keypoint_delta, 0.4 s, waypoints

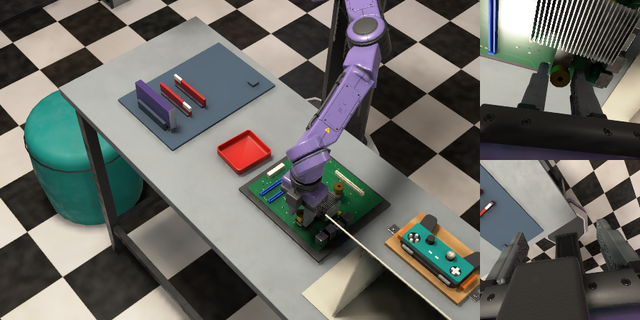R -257 992 1628, 0 100 0, -27 0 96, 94. L 139 1257 894, 0 100 0, 74 0 -67, 32. Base. Camera 1325, 0 76 64, 100 0 0

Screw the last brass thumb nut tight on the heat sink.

R500500500 L501500501513500544487500455 B500500500
